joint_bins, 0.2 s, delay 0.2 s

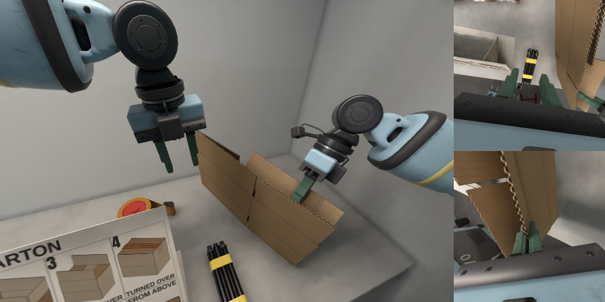R joints 102 44 -63 102 111 -96 15, 453 -159 1049, -23 42 -88, 66 -59 -46, 3. L joints 153 26 -109 98 125 -82 84, 461 88 1151, 3 -7 -100, 33 -94 8, 40. Torso joints 435. Base. Head 0 34. Camera 186 -1 1365, 83 0 -56, 0 -100 0

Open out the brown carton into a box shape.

123 132 129 141 131 142 155 0 122 117 131 120 126 135 131 92 128 128 128 128 128 128
